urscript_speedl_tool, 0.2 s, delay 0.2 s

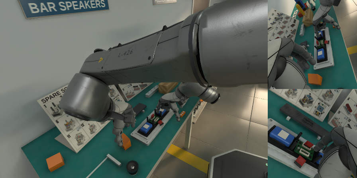R 117 483 559, -1 100 0, -72 0 69, 69, tips 9 -8 133, 17 108 135, 6 47 80, -10 44 72. L -64 347 333, 0 100 0, -30 0 -95, 66, tips 12 -10 134, 26 -92 135, 7 -92 135, -11 -44 71. Base. Camera 565, -5 49 87, 99 11 0

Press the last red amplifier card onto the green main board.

speedl(in_tool([0.005, 0.012, 0.006, 0.07, 0.01, -0.01]), a=5) # right
rq_move(137) # right
set_thumb([0.007, 0.034, -0.001]) # right
set_index([0.001, -0.031, 0.000]) # right
set_middle([0.000, 0.000, 0.000]) # right
set_ring([0.000, 0.000, 0.000]) # right
speedl(in_tool([0.000, 0.000, 0.000, 0.00, 0.00, 0.00]), a=5) # left
rq_move(92) # left
set_thumb([0.000, 0.000, 0.000]) # left
set_index([0.000, 0.000, 0.000]) # left
set_middle([0.000, 0.000, 0.000]) # left
set_ring([0.000, 0.000, 0.000]) # left
set_base([0.000, 0.000, 0.00])
